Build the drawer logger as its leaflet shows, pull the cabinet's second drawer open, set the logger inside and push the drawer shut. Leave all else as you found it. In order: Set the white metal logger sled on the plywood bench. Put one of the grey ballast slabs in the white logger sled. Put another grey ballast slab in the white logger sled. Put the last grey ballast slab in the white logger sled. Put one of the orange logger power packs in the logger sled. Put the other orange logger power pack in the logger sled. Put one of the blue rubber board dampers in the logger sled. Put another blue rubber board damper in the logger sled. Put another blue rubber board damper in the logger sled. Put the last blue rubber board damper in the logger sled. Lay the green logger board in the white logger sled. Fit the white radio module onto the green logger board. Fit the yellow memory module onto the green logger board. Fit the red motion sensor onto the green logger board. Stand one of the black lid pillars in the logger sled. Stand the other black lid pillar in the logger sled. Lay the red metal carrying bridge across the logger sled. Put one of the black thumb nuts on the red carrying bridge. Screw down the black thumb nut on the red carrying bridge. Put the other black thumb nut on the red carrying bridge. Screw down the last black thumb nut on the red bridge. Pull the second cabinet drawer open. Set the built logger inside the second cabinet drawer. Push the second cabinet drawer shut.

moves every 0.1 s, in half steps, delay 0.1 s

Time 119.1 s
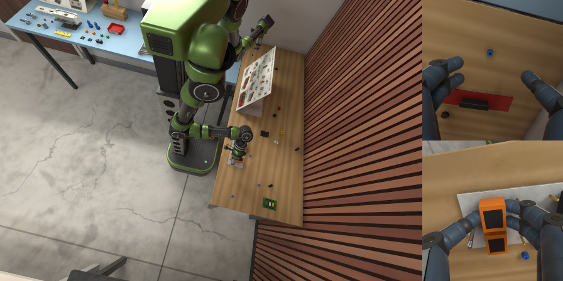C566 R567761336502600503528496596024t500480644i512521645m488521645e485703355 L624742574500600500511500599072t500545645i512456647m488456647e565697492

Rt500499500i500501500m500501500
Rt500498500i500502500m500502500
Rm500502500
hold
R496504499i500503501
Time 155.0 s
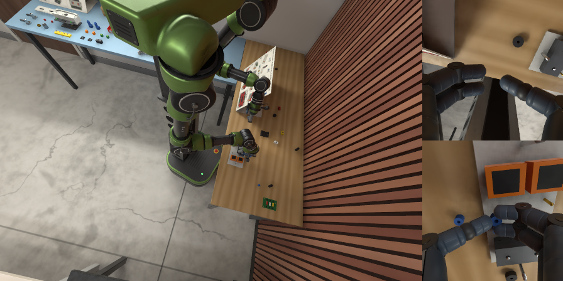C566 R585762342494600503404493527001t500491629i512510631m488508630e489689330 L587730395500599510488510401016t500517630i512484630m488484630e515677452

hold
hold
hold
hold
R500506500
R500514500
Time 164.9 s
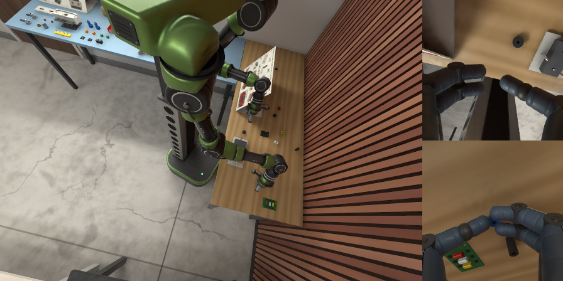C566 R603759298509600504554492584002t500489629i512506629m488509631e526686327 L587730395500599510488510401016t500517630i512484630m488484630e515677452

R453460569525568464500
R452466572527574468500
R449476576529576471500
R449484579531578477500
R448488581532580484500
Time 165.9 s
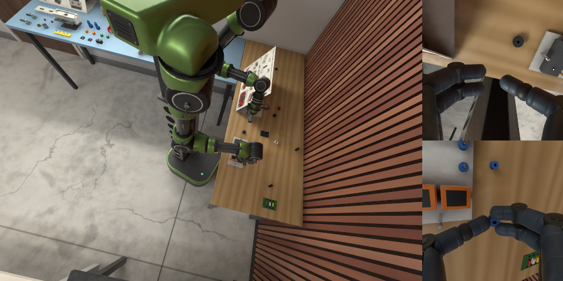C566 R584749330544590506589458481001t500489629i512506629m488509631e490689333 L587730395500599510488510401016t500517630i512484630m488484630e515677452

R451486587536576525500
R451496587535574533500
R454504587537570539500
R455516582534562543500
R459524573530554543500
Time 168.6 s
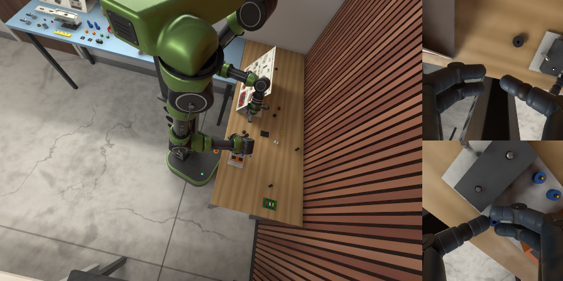C566 R570761356513599510556501417001t500489629i512505629m488509631e488689331 L587730395500599510488510401016t500517630i512484630m488484630e515677452

hold
hold
R501504502
R501506502
R501510502
R499512503
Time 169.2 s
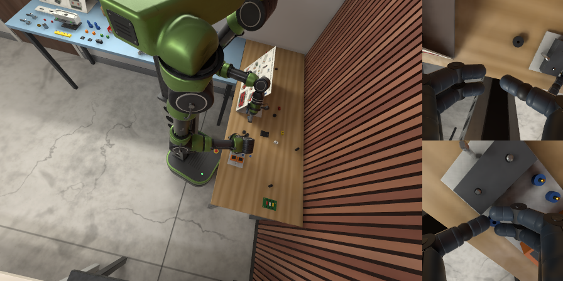C566 R570762356513599510556501417001t500489629i512505629m488509630e489689331 L587730395500599510488510401016t500517630i512484630m488484630e515677452

hold
R501508502
hold
hold
hold
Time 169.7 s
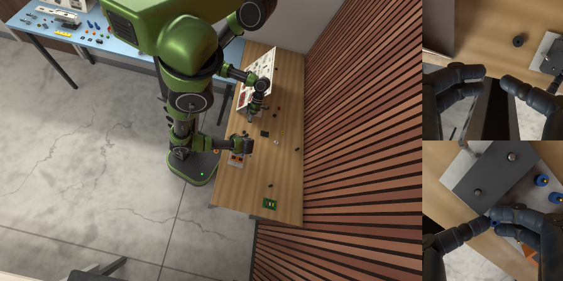C566 R570763356513599510556501417001t500489629i512505628m488508630e489689331 L587730395500599510488510401016t500517630i512484630m488484630e515677452

hold
Rm500498499
Rm500499500
Rt500499500i500501500m500501500
Rt500498500i500502500m500502500
Rt500496500i500504500m500503500
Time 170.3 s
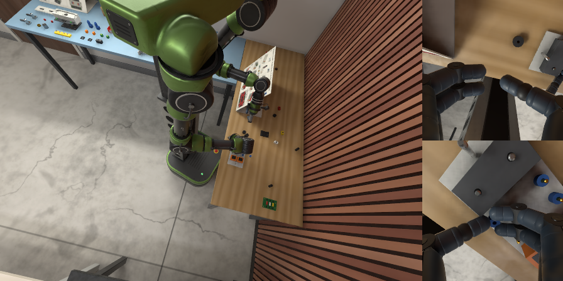C566 R570763356513599510556501417002t500488628i512506628m488510630e489689331 L587730395500599510488510401016t500517630i512484630m488484630e515677452

Rt500495501i500505501m500504500
Rt500495501i500505501m500504500
Ri500503500
R500496500t500497500i500501500m500501500
R500486500
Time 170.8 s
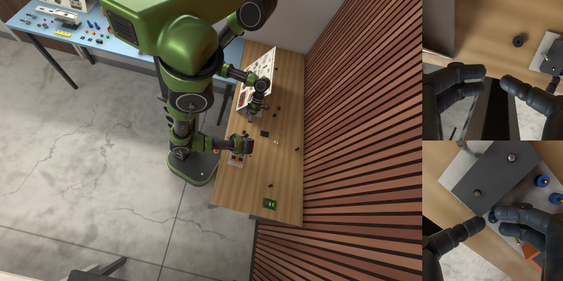C566 R570763356513599510556501417013t500483629i512511629m488514630e489689331 L587730395500599510488510401016t500517630i512484630m488484630e515677452

R500472500
R498450501
R498432501t500502500i500502500m500501500
R499428503i500503501
R501436502i500504501
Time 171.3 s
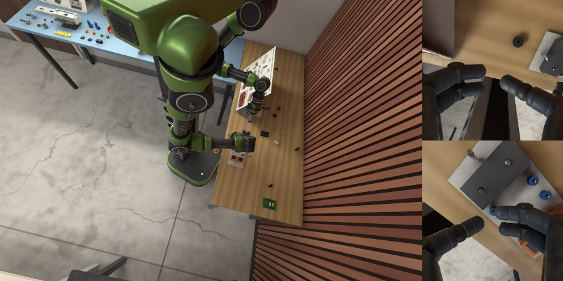C566 R571754356514599510556501417013t500483629i512512629m488514630e487688331 L587730395500599510488510401016t500517630i512484630m488484630e515677452

R501458502t500501501
R500478500i500502501
hold
R500496500
hold
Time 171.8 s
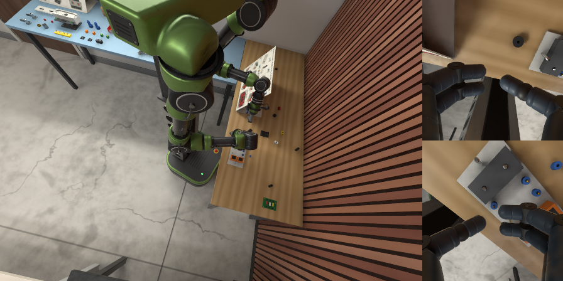C566 R571748356513599510556501417014t500484630i512515630m488515630e487688331 L587730395500599510488510401016t500517630i512484630m488484630e515677452

hold
R507498484500512500500
R516498465500526500500
R530498441499546503500
R542500422498564504500
R553500404499578505500
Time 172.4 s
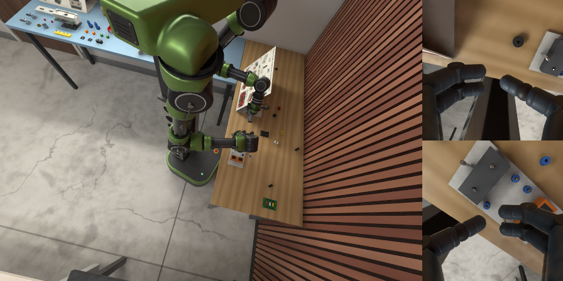C566 R574748350514599508542501409014t500484630i512515630m488515630e488689332 L587730395500599510488510401016t500517630i512484630m488484630e515677452

R558498394499586505500 L500500496t500503499i500497500m500497500
R562498387499590505500 L504508479498500501500
R561498386499590505500 L507518457t500502500
R562498385499592505500 L515534422496500500500
R564496384500592504500 L521546393493500500500
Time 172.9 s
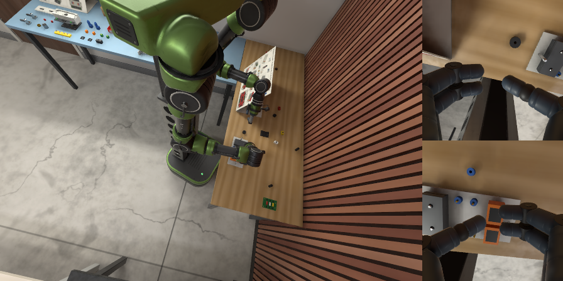C566 R586748328511599500484501401014t500484630i512515630m488515630e494689334 L588732391500600510488510401021t500520629i512482630m488482630e521679453

R564496384501592506500 L523556366493498500500
R564496384501592506500 L522560348491498501500
R564498384503592505500 L524564340491498501500
R566498383502592503500 L525566341490498499500
R566498383504592502500 L523564350490498499500
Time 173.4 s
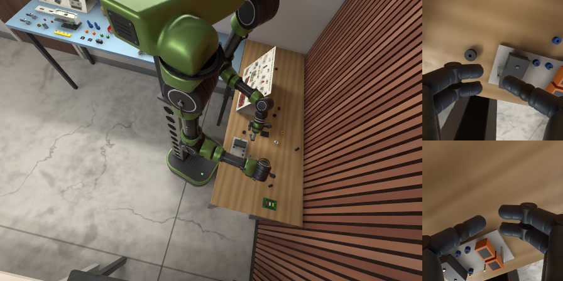C566 R597748307505600496433501426014t500484630i512515630m488515630e503689331 L593742367500600506488506401021t500520630i512481630m488481630e539686447

R563498382504592502500 L521560365490498499500
R563496382503592501500 L514554397
R564496384503592501500 L508548430493500500500
R561496390503588501500 L504534463
R557496399504580500500
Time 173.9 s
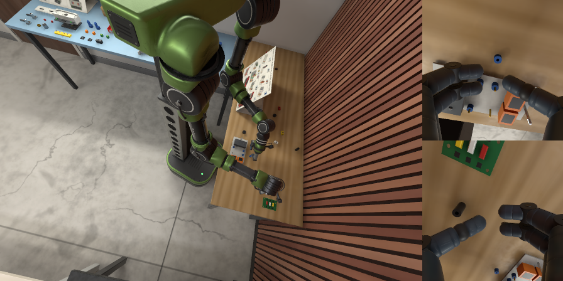C566 R610748283500600498402500481014t500484630i512515630m488515630e517687323 L597755342500600501489501401021t500520630i512481630m488481630e553689432

R544496421502564499500
R533496441501548497500
R518498467499528498500
hold
hold
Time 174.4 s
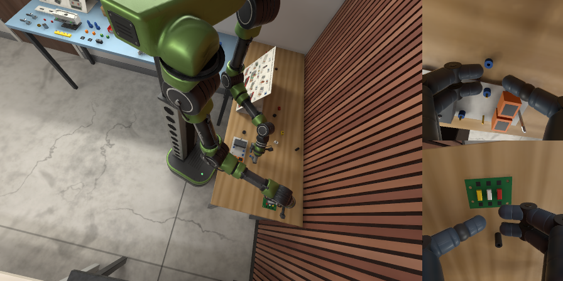C566 R619747267500600501403500525014t500484630i512515630m488515630e528684315 L597757340500600500489500401021t500520630i512481630m488481630e554689431

hold
R499498503
hold
L499510503
L500528504
L500540507
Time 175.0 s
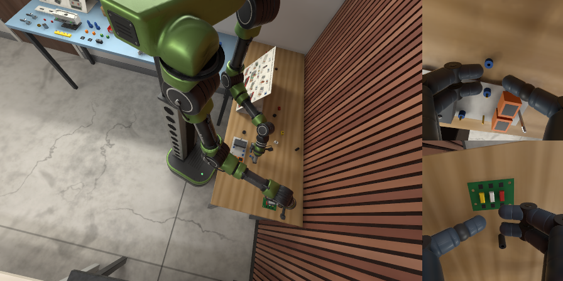C566 R620747267500600500403500526014t500484630i512515630m488515630e528684315 L597758340500600500489500401021t500520630i512481630m488481630e554689430

L500544507
L499540505
L498538504
L497528502
L497518502
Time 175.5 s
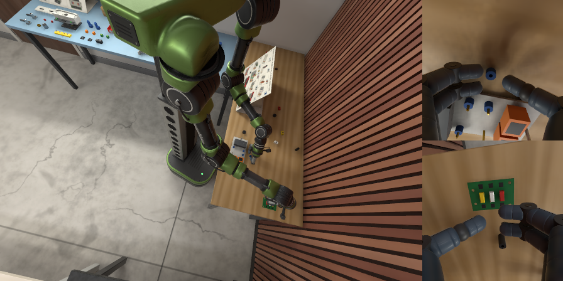C566 R620747267500600500403500526014t500484630i512515630m488515630e528684315 L597765341500600500489500401021t500520630i512481630m488481630e555689430

hold
hold
Lt500495500i500505500m500505500
hold
Lm500505500
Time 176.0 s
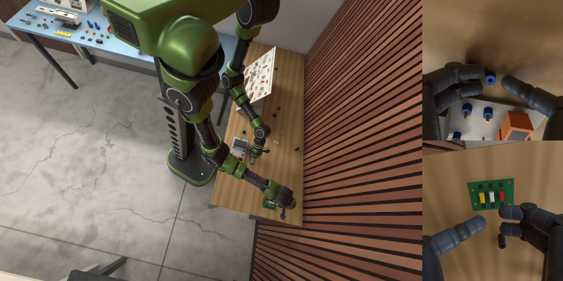C566 R619747267500600500403500526014t500484630i512515630m488515630e528684315 L597768340500600499489499401017t500517629i512483630m488483630e555689429

Lt500496500i500505500m500505500
Lt500496500i500505500m500505500
Lt500496500i500505500m500505500
Lt500496501i500505500m500505500
Lt500501501i500499500m500505500
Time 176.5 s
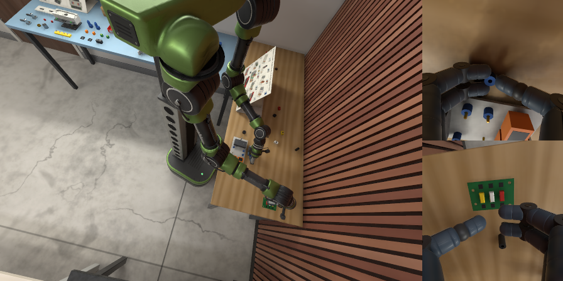C566 R620747267500600500403500526014t500484630i512515630m488515630e528684315 L597768341500600500489500401003t500511629i512490631m488491631e555689429

Lt500500501i500501500m500503500
Lt500498499i500502499m500501499
Lt500497498i500504498m500501498
hold
Lt500497498
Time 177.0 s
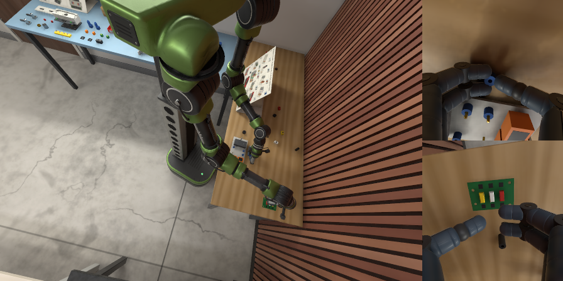C566 R620747267500600500403500526014t500484630i512515630m488515630e528684315 L597768341500600500489500401002t500510629i512490631m488492630e555689429

Lt500497499
L500498500
L500488500
L500478500
L500464500
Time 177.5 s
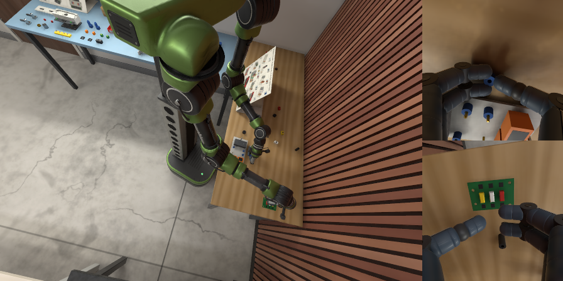C566 R620747267500600500403500526014t500484630i512515630m488515630e528684315 L597767341500600500489500401001t500510629i512491630m488492630e555689429

L498460501
L498468501
hold
L498492501
hold
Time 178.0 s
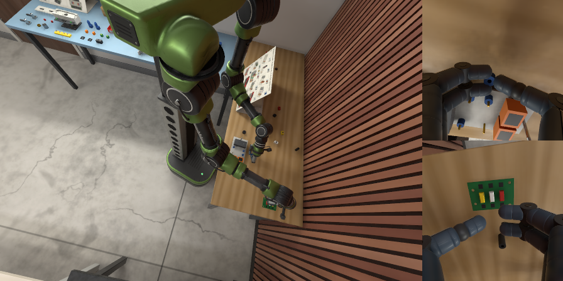C566 R619747267500600500403500526014t500484630i512515630m488515630e528684315 L597761341500600500489500401001t500510629i512491630m488492630e554689431

hold
hold
L488496503500510500500
L476492502500524500500
L456488505500544500500
L441484507500562500500
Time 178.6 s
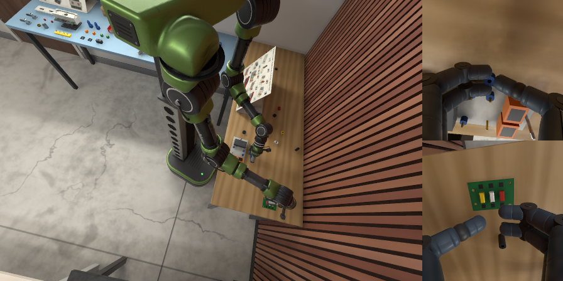C566 R620747267500600500403500526014t500484630i512515630m488515630e528684315 L595761341500600500482500402001t500510629i512491630m488492630e554689431

L427480510500576500500
L421476512501584502500
L415474513501588502500
L415476513501588502500
L418476511501584502500
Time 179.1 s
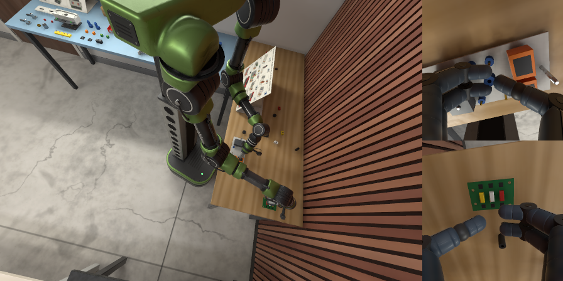C566 R619747267500600500403500526014t500484630i512515630m488515630e528684315 L580756342501600500434500425001t500510629i512491630m488492630e553689432

L424480509501576502500
L440488508501562502500
L456496507501546502500
L474500506499528503500
L486502504
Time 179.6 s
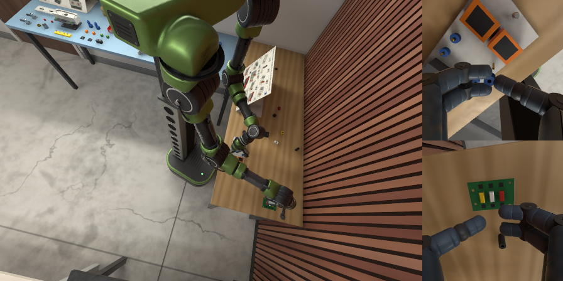C566 R620747267500600500403500526014t500484630i512515630m488515630e528684315 L567754344500600500407500463001t500510629i512491630m488493630e555689432

hold
hold
hold
L498510504503500494500
L496522505505500488500
L496530505506500487500
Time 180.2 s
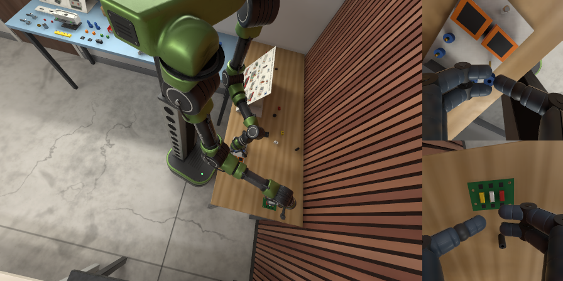C566 R620747267500600500403500526014t500484630i512515630m488515630e528684315 L567754344500600500406500465001t500510629i512491630m488493630e555689431

L498532504504500491500
L499530503501500495500
L499528503
L499518503
Li500504498m500501500
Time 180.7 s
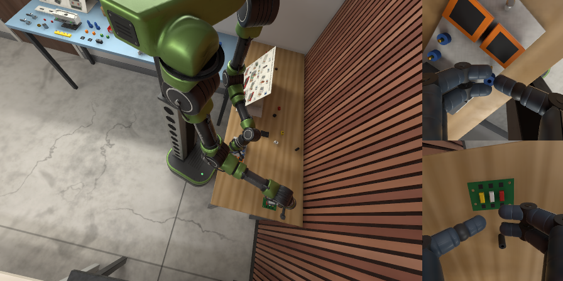C566 R620747267500600500403500526014t500484630i512515630m488515630e528684315 L566761345506600503406507465001t500510629i512491630m488493630e555689431

hold
L498500501
hold
hold
L498502501
L498506501
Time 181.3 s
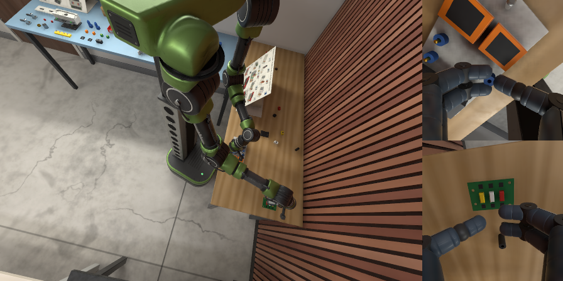C566 R620747267500600500403500526014t500484630i512515630m488515630e528684315 L566762345506600503406507465001t500510629i512491630m488492630e555689431

L498510501
L499510503
L499508503
Li500503499m500500501
Lt500498499i500502499
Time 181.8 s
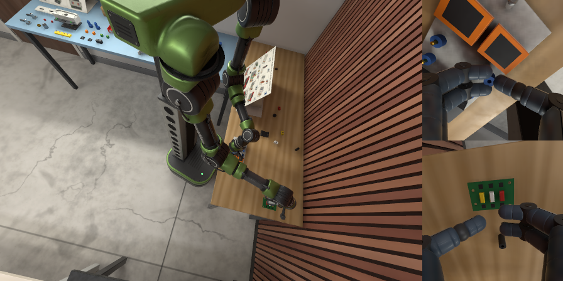C566 R620747267500600500403500526014t500484630i512515630m488515630e528684315 L566764345506600503406507465001t500510629i512491630m488492630e555689431

hold
hold
Lm500501499
hold
L498506501
L498512501
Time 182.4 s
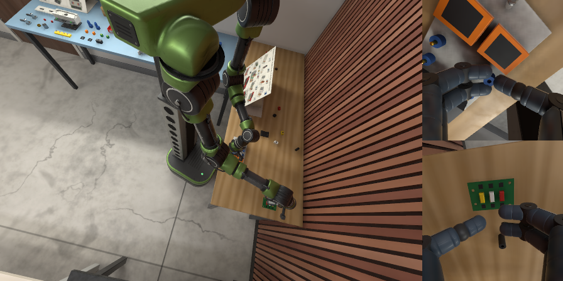C566 R620747267500600500403500526014t500484630i512515630m488515630e528684315 L566764345506600503406507465001t500510629i512491630m488492630e555689430

L498516501
L501516502
hold
hold
hold
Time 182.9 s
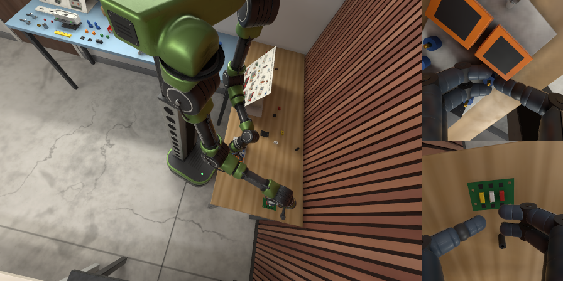C566 R620747267500600500403500526014t500484630i512515630m488515630e528684315 L566766345506600503406507465001t500509628i512491630m488492630e555689430

Li500503499
Li500504499
Li500504498
Lt500499500i500502499
Lt500499500i500500499
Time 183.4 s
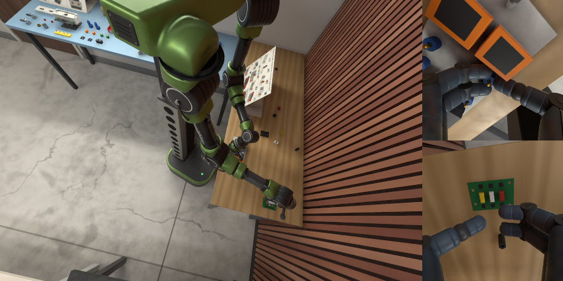C566 R619747267500600500403500526014t500484630i512515630m488515630e528684315 L567766345506600503406507465001t500509628i512491631m488492630e555689430

Lt500502500i500498500m500498500
Lt500503500i500497500m500497500
Lt500505500i500496500m500495500
Lt500505501i500496500m500495500
Lt500505501i500497500
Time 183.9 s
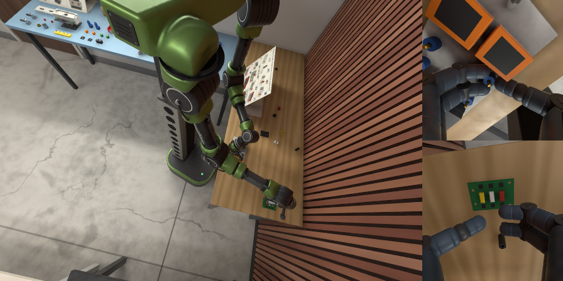C566 R620747267500600500403500526014t500484630i512515630m488515630e528684315 L567766345506600503406507465007t500512627i512487631m488489630e555689430

hold
L497494502t500504501
L497480502t500504502
L497456502
L497426502t500500501m500499500
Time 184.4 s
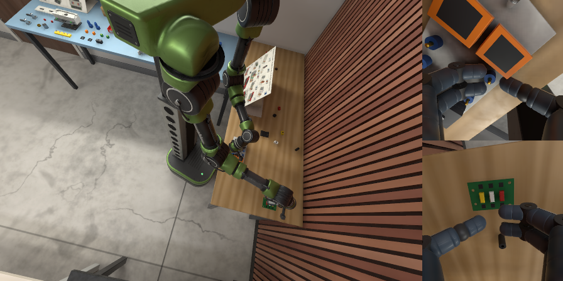C566 R620747267500600500403500526014t500484630i512515630m488515630e528684315 L566764345506600503406507465015t500517629i512485631m488486630e555689431

L497414502
L497418502m500499500
L498438501m500499500
hold
L498484501500500500500
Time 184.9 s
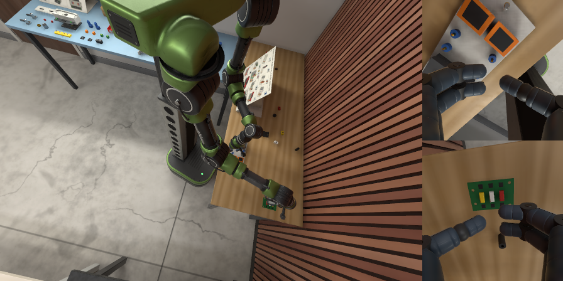C566 R619747267500600500403500526014t500484630i512515630m488515630e528684315 L566750345506600503406507465015t500516629i512485631m488485630e555689432

L499494503
hold
hold
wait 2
Rt500497503i500502503m500503503
Rt500485512i500515512m500515512
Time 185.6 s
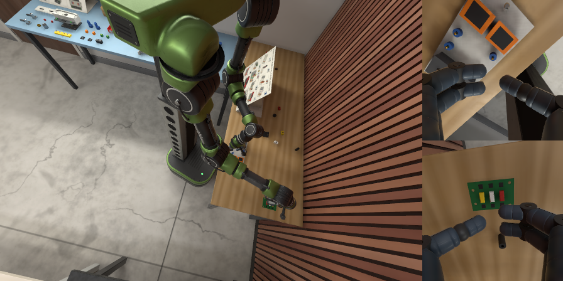C566 R620747267500600500403500526015t500483630i512515631m488515631e528684315 L566749345506600502406507465015t500516629i512485631m488485630e554689433

Rt500464518i500536518m500536518
Rt500451513i500548513m500548513
Rt500458504i500543504m500542504
hold
Rt500489498i500512498m500512498
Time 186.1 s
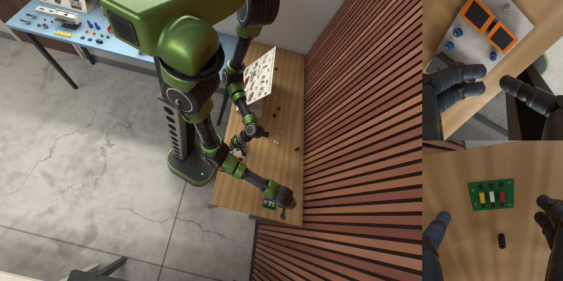C566 R620747267500600500403500526123t500429647i512570648m488569648e528684315 L566749345506600502406507465015t500516629i512485631m488485630e554689433

hold
Rt500498499
R498504501t500508500i500491500m500491500 L506498506497504495500
R497514502t500512500i500488500m500488500 L516498516492512486500
R497524502t500511500i500489500m500489500 L532496535483524475500
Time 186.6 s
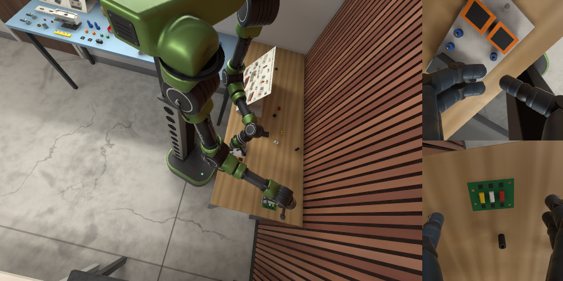C566 R619748267500600500403500526116t500432646i512566647m488566647e528684315 L567749346509600501406509467015t500516629i512485631m488485630e554689434

R497526502t500510499i500490499m500490499 L549492557478538462500
R498522504t500510499i500489499m500489499 L561486576474552452500
Rt500511500i500489500m500489500 L562482586478562446500
Rt500511500i500490500m500490500 L563480588481570444500
R498500501t500504500i500497500m500497500 L563482588488576444500
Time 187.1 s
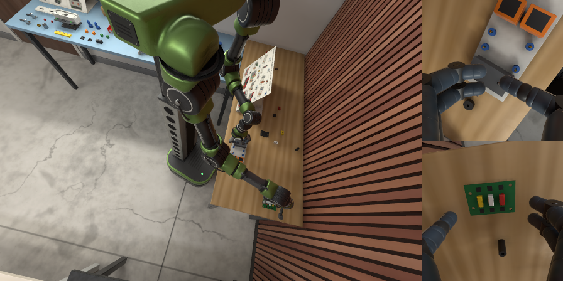C566 R619752267500600500403500526084t500449646i512550647m488550647e528684315 L579747359534591478406535497015t500516629i512485631m488485630e547685453

Rt500502500i500498500m500498500 L558486587494578446500
Rt500502500i500498500m500498500 L546488587500582449500
Rt500506500i500495500m500495500 L529488589508584454500
Rt500501500i500499500m500499500 L514490591514584457500
Rt500505500i500496500m500496500 L496492595522584462500
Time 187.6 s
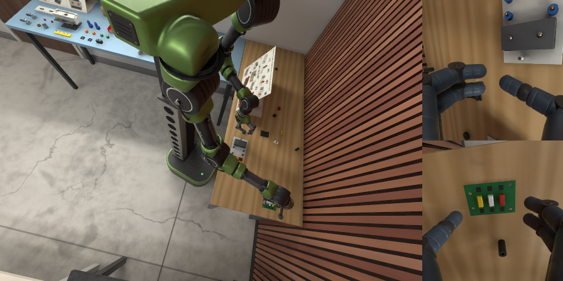C566 R619752267500600500403500526075t500454646i512546647m488545647e528684315 L588744376543577454435562544015t500516629i512485631m488485630e532677468

Rt500499500i500499500m500501500 L481494599527586468500
Ri500499500m500501500 L468494604531586475500
Ri500501500m500501500 L456496611536586479500
L449496615540586486500
L444498618543584491500
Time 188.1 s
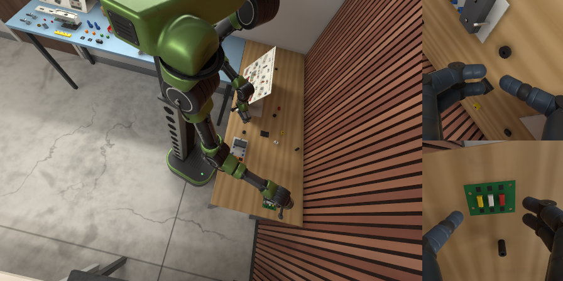C566 R619752267500600500403500526075t500453646i512545647m488546647e528684315 L582743397527581448486556581015t500516629i512485631m488485630e516666475

L446500617547582498500
L450504613549582504500
L456506607552578509500
L460504602550572515500
L469502590546562515500
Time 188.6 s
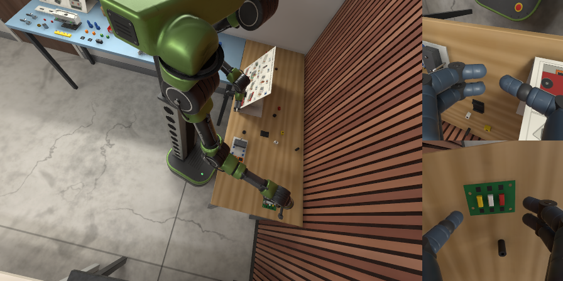C566 R619752267500600500403500526075t500453646i512545647m488546647e529684315 L573744417503594467530531590015t500516629i512485631m488485630e502659471

L476500574536546514500
L484498551524532509500
hold
hold
L498500504503502501500
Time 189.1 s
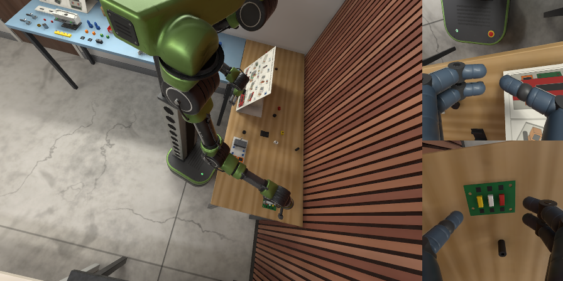C566 R619752267500600500403500526075t500453646i512545647m488546647e529684315 L569744429490599487552516584015t500516629i512485631m488485630e495657464

hold
hold
hold
R500518500
R503538501
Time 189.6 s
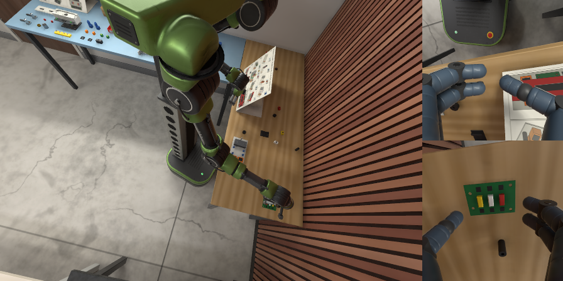C566 R619753267500600500403500526075t500453646i512545647m488546647e529683315 L569744429489599488552516584015t500516629i512485631m488485630e496657465

R504550500
R504548500
R502542499500502500500
R498536501
R497524502
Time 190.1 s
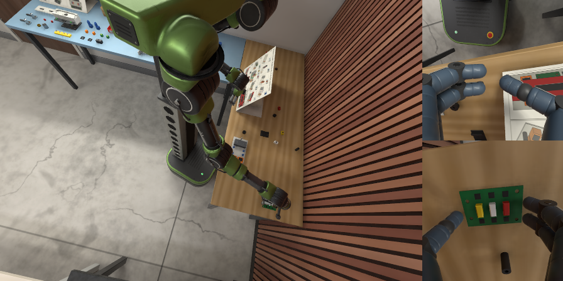C566 R620762267500600500404500526075t500453646i512545647m488546647e532682313 L569744429489599488552516584015t500516629i512485631m488485630e496657465

hold
R498504501
Rt500504500i500496500m500496500
Rt500505500i500495500m500495500
hold
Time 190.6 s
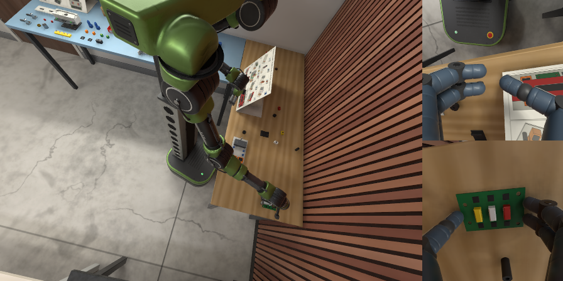C566 R620764267500600500404500527074t500454646i512545646m488545646e532682313 L568744430489599488552516584015t500516629i512485631m488485630e496657465

Rt500505500i500495500m500495500
Rt500505500i500495500m500495500
Rt500505500i500495500m500495500
Rt500505500i500495500m500495500
Rt500505500i500495500m500495500
Rt500505500i500500501m500500501
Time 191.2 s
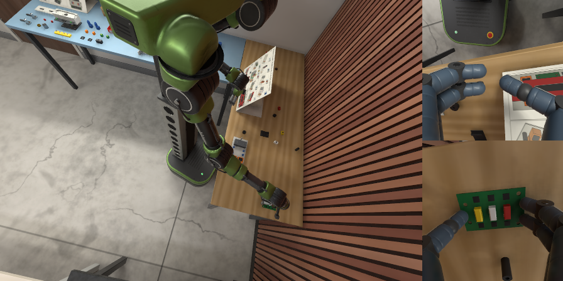C566 R620763267500600500404500527063t500461646i512541646m488541646e532682313 L568744430489599488552516584015t500516629i512485631m488485630e496657465

Ri500497500m500497500
Rt500513498i500490499m500490499
R497500502t500520495i500483498m500483498
R497494499t500523494i500481497m500481497
R497486499
R498476501
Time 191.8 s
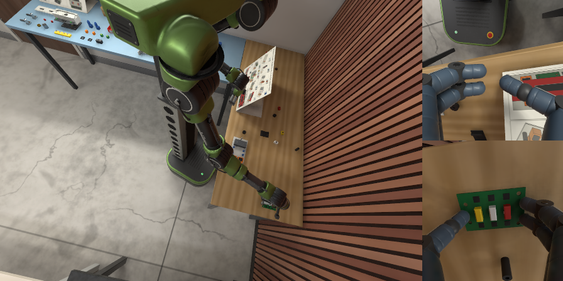C566 R620763267500600500404500527063t500462645i512541647m488541647e532682313 L569744429489599488552516584015t500516629i512485631m488485630e496657465

R498468501
R498466501
R498470501
hold
hold
